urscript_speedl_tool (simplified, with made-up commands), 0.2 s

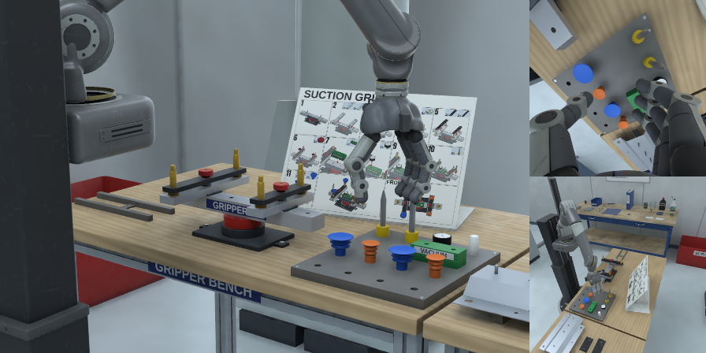R 229 412 1592, 0 100 -1, 95 1 30, 71, tips 0 -55 176, 30 38 178, 0 40 178, -30 39 178. Base. Camera 555, 0 24 97, 100 1 0

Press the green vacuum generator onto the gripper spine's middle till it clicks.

speedl(in_tool([-0.107, 0.097, 0.047, -0.03, 0.00, -1.21]), a=5)
rq_move(158)
set_thumb([0.000, 0.037, 0.000])
set_index([0.000, -0.005, 0.000])
set_middle([0.000, 0.000, 0.000])
set_ring([0.000, 0.000, 0.000])
set_base([0.000, 0.000, 0.00])
